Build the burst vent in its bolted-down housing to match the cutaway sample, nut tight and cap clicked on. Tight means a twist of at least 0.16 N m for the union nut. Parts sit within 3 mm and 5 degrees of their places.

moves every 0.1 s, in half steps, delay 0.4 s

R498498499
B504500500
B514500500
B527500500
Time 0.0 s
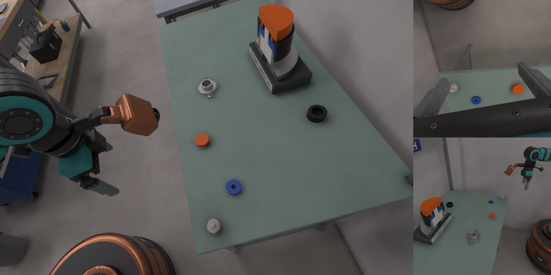C557 R425596301500600500464500593110

R503500499 B541500500
B551500500
B559500499
B564500499
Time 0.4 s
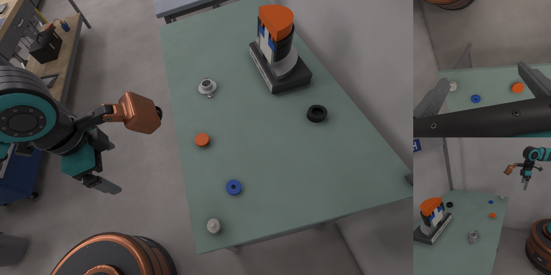C557 R428596302500600500464500593110

B565500500
B562500500
B556500499
B548500499
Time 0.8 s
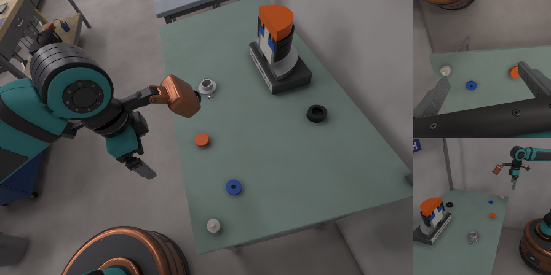C557 R449596310500600500464500593110

B537500500
B523500500
B510500500
hold
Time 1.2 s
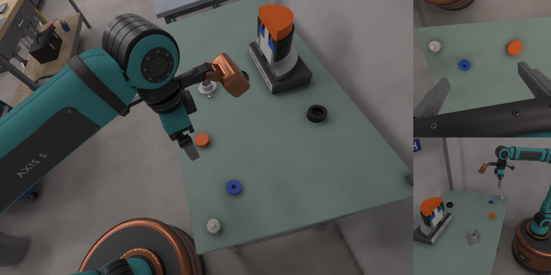C557 R472596319500600500465500594110

hold
hold
R501500498500500500497
R499502486
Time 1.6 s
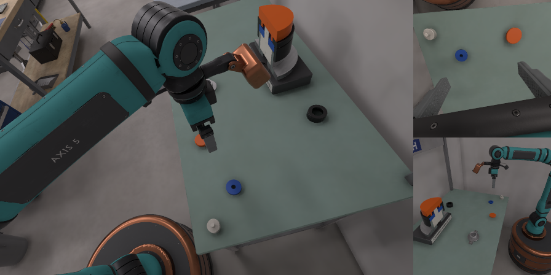C557 R480596322500600500465500593110

R497506469500500500491
R497518443
R496530420500500500490
R494542399
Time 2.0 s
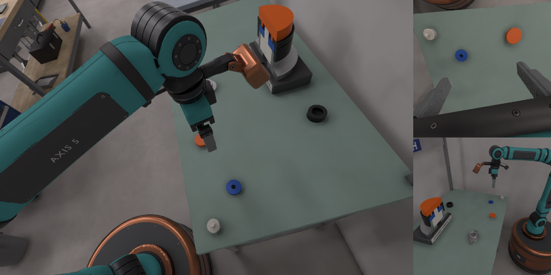C557 R480596322500600500465500593107

R493550387500500500490
R492558382
R492564382500500500490
R490572385
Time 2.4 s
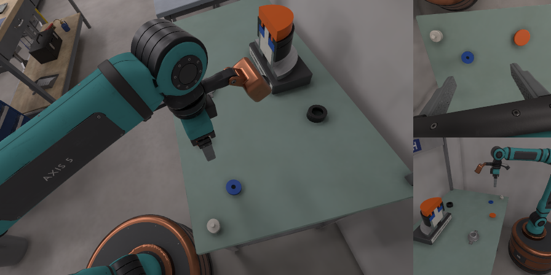C557 R480599314500600500465500593088

R487580390498498499490
R487594399
R487604411498498499491
R490608431
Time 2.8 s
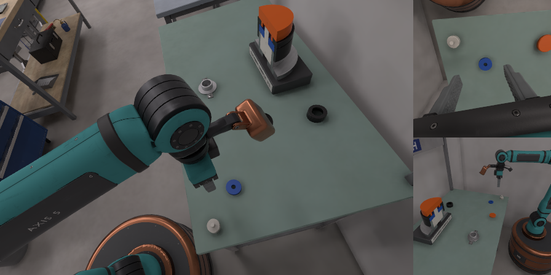C557 R479608296500600500465499593068

R492606452499500497497
R495588472
R494566485
R495540493
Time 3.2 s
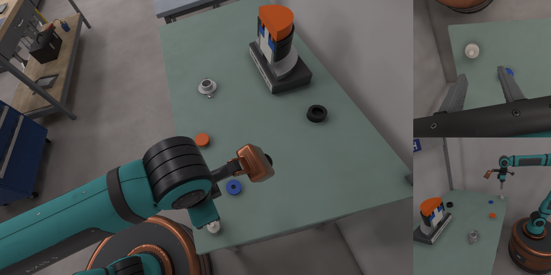C557 R477623281500600500464500593049

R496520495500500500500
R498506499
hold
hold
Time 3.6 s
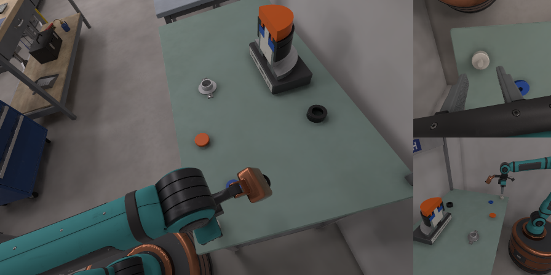C557 R476637276500600500464500593046

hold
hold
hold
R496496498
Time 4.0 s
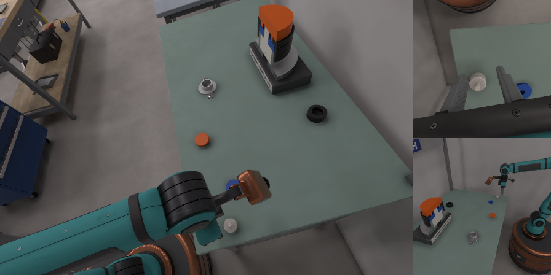C557 R476638276500600500464500593046

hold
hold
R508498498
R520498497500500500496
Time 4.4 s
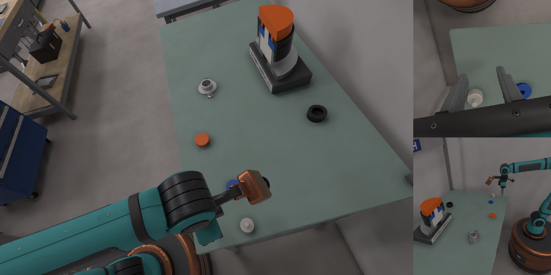C557 R476638276500600500464500593046

R540498497
R555498496
R568500496
R574504495500500500496
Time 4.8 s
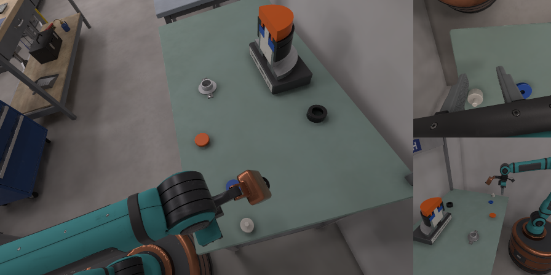C557 R477638276500600500464500593044

R574512495
R572520498500500500497
R562532500
R550540500
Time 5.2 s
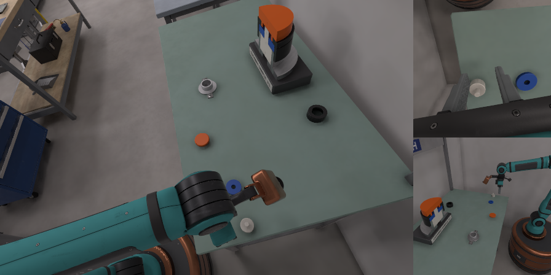C557 R485638275500600500464500593038

R532544499
R519540499
R507526499
hold
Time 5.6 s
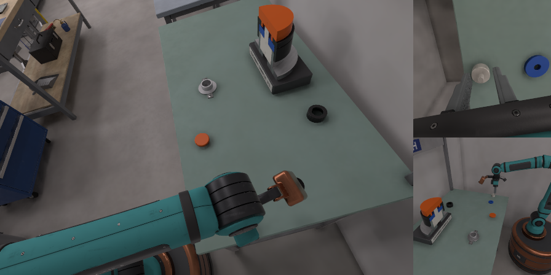C557 R496642275499600500464500593035

R500504500
hold
hold
hold
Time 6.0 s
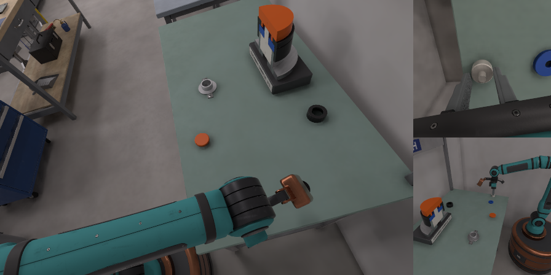C557 R499648275500600500464500593035

R498498499500500500494
R500500500
R500500500500500500494
hold
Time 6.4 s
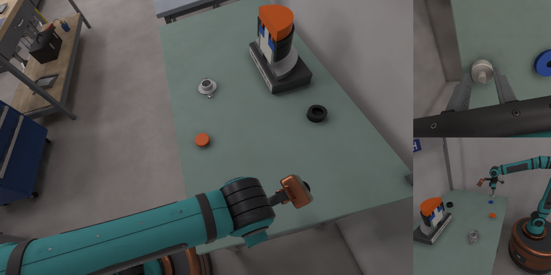C557 R500648275500600500464500593035

R498498499501500498494
R498498499
R498498499500500500494
hold
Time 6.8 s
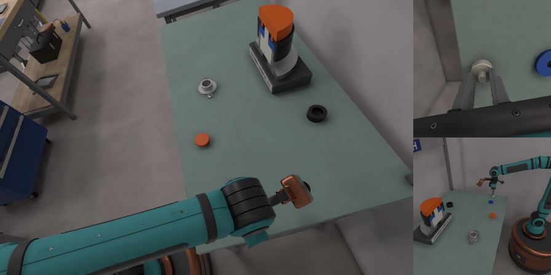C557 R500648275500600500464500593023

R500498500500500500496
hold
hold
hold
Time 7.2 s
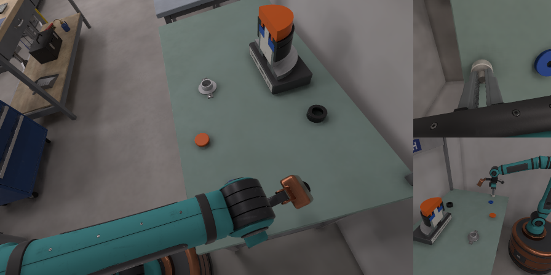C557 R500648275500600500464500593012

hold
R496492498
R496484500
R496470503
R496454507
R497438519
R493428533
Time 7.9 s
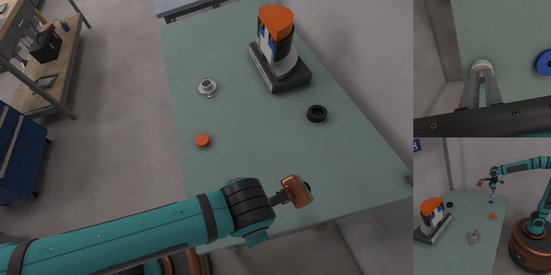C557 R500648275500600500464500593011

R490430556
R486434579
R481446601
R476458619
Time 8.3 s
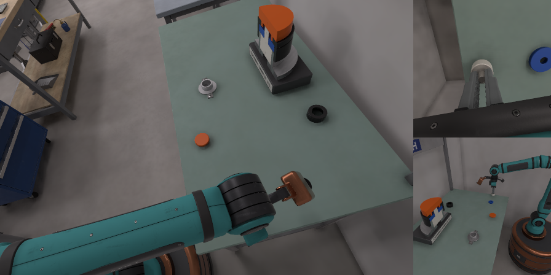C557 R500643276500600500464500593011

R475468630
R472476635
R473482638
R472486640
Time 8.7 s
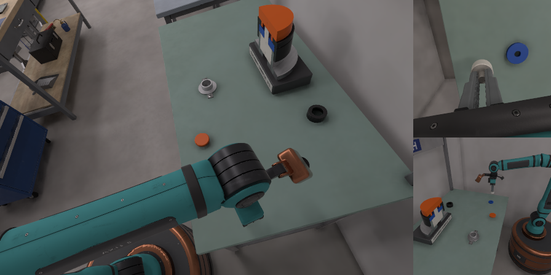C557 R498633286500600500464500593011

R471488641
R470490643
R467490644
R465492643
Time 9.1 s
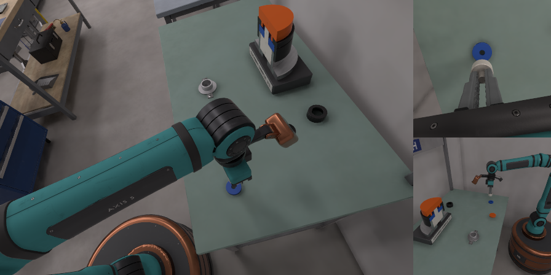C557 R494629306500600499464501593011

R467494639
R470494639
R471494637
R470494639
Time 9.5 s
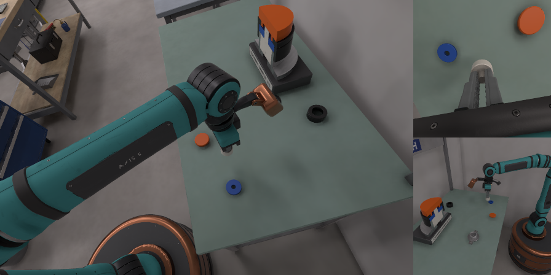C557 R490627328500600499464501593011

R468496638
R470496639
R470500639
R472502640
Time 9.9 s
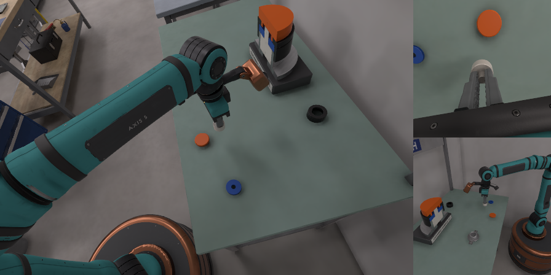C557 R486626349500600500464501593011

R471504637
R471508632
R470508625
R472510619
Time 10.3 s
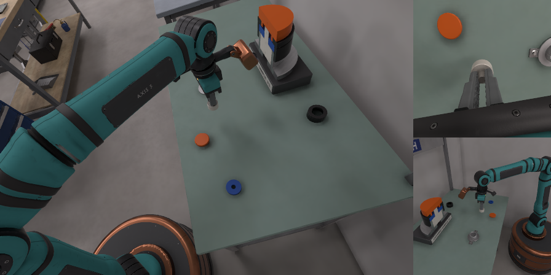C557 R481626371500600500464501593011

R475512609
R477514597
R481520581
R484526562
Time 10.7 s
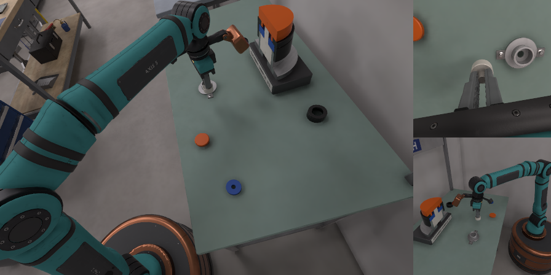C557 R477627392500600500464501593011

R490526540
R495522522
hold
hold
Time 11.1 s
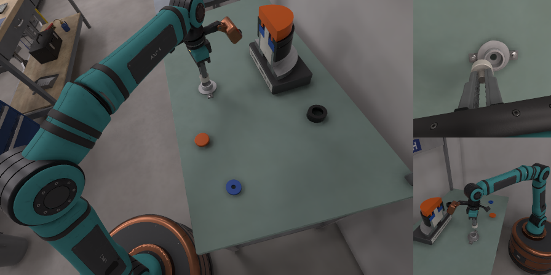C557 R473630408500600500464500593011

R498500499
hold
hold
hold
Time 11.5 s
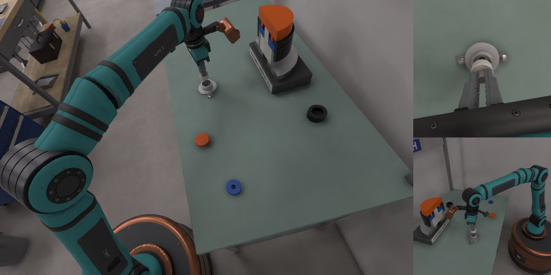C557 R472634413500600500464500593011

hold
hold
R500496496
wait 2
R500498496
R500504496
R502508496
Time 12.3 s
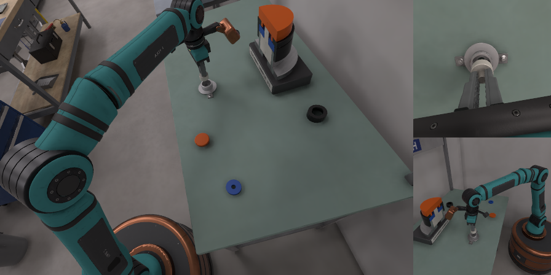C557 R472634413500600500464500593011

R505512496
R505512496
R504514497
R502514496
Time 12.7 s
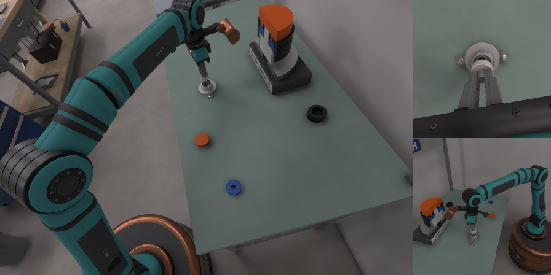C557 R473634413500600500464500593011

R501514498
R501512498
R499510497
R499510497
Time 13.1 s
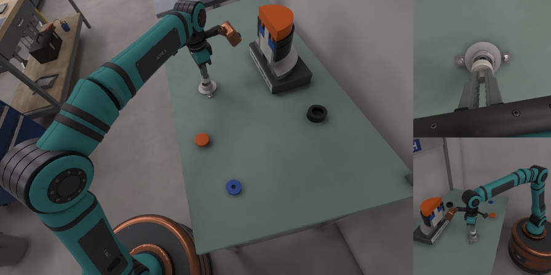C557 R473637413500600500464500593011

R499510497
R499510497
R499510497
R499510497
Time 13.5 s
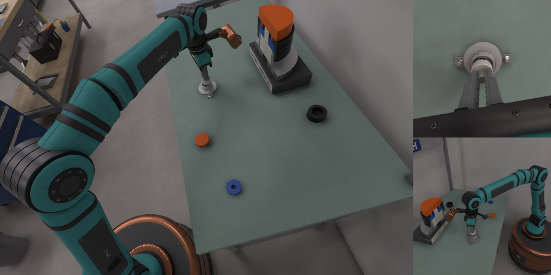C557 R474639413500600500464500593011

R499514497
R499518497
R499496497
R501496498
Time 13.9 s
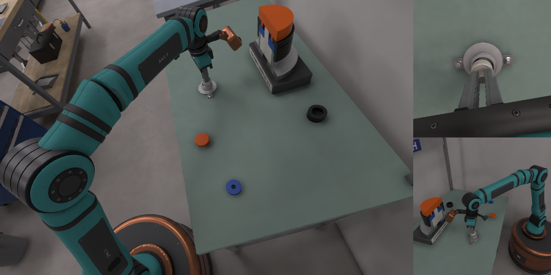C557 R474641413500600500464500593011

hold
hold
hold
hold
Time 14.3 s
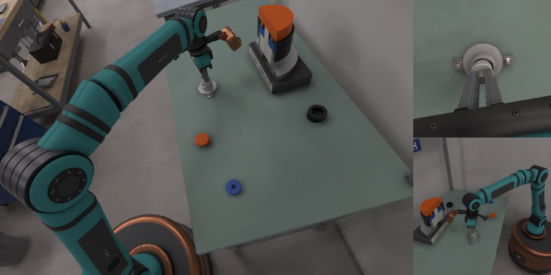C557 R473641413500600500464500593011

R499494497499500502500
hold
R496494498498500504500
R496494498497500505500
R494494499
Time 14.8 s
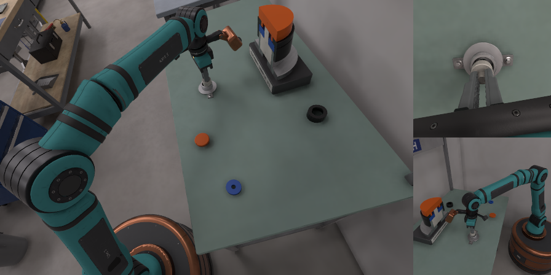C557 R474641413500600500464500593011

R496494500497500505500
hold
hold
hold
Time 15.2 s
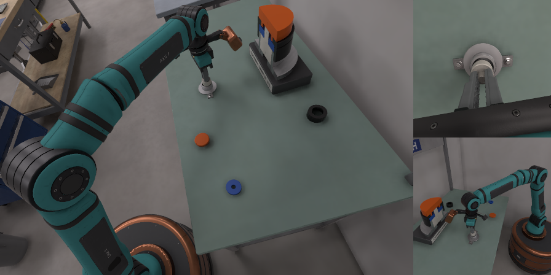C557 R473641413498600499464500593011

hold
R497496496
R497498496
R496498495
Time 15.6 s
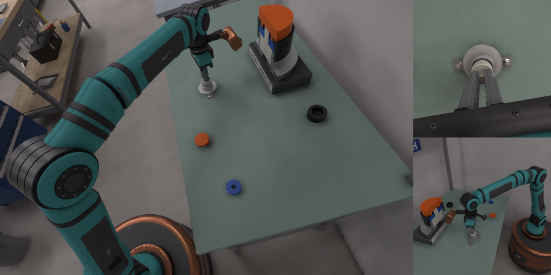C557 R473640413496600498464501593011

R497498496
R497498496
R499500497
R499502497
R498504499
R498506499
R499506497
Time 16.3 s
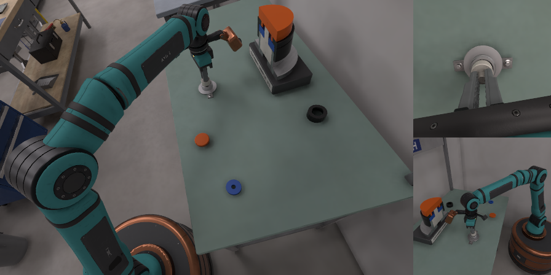C557 R473641413496600498464501593011

R499510497
R497512496
R497510496
R497510496
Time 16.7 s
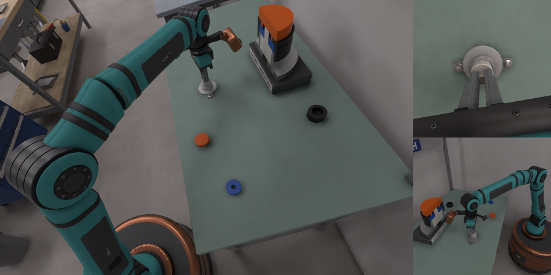C557 R473641413496600498464501593011

R499510497
R499508497
R499506497
R498506499
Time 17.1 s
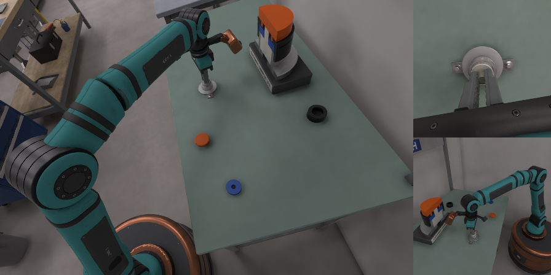C557 R473644413496600498464500593011

R498504499
R498504499
hold
R499500497
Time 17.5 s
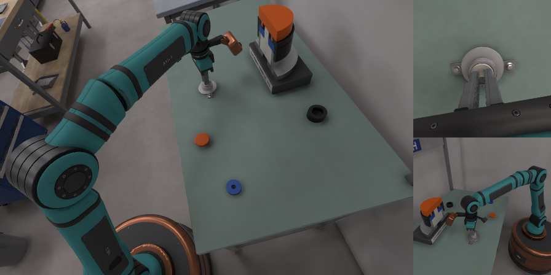C557 R473645413496600498464500593011

hold
hold
R499496497500500500514
R499496497500500500506
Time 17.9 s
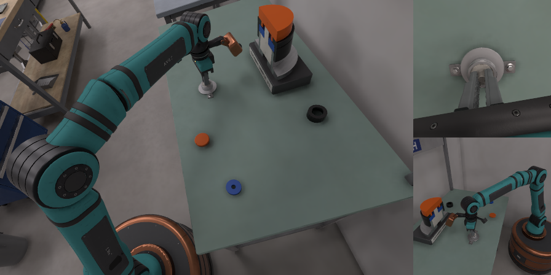C557 R473646413496600498464501593011

hold
hold
hold
hold
hold
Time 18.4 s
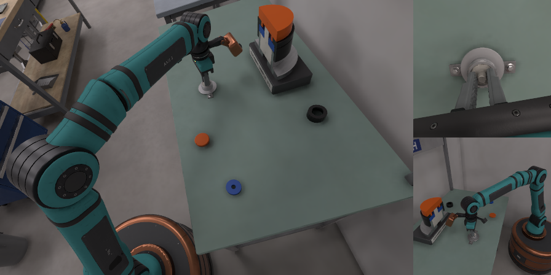C557 R473646413496600498464501593017

hold
R499488497500500500504
R499480497501500498513
R499462493
R500446487501500498513
R502434467
R506432447500500500516
R513442418
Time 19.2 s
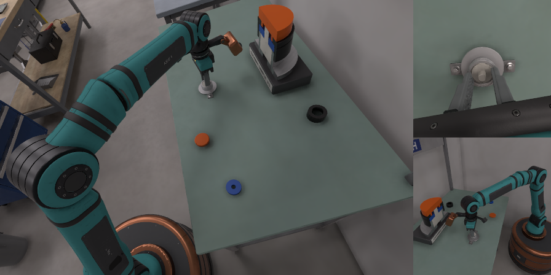C557 R473645413496600498464501593030

R519456394500500500509
R524470376501500498500
R523480369
R525488363
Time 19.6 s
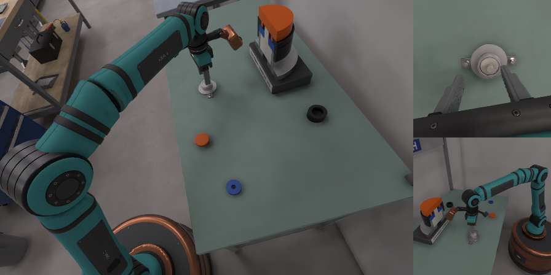C557 R473636408497600498464500593059

R524492360
R525496359
R525498359501500498500
R524504360
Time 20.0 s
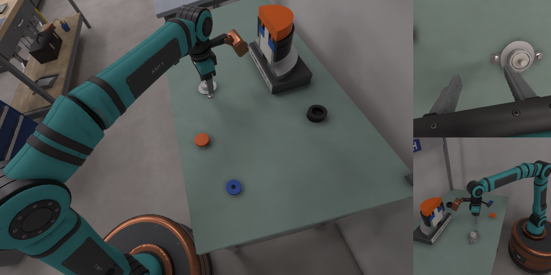C557 R477632390497600499464500593068

R521508361
R521510361499500497500
R518510362
R518510362
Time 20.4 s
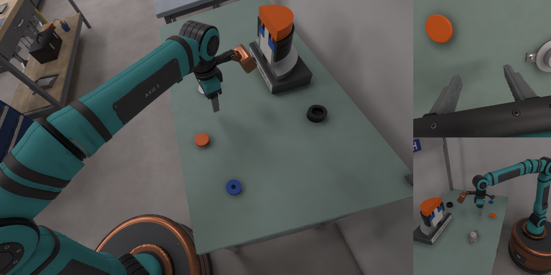C557 R481631369497600499464500593068

R518512362499500497500
R521514361
R521518361
R522520364
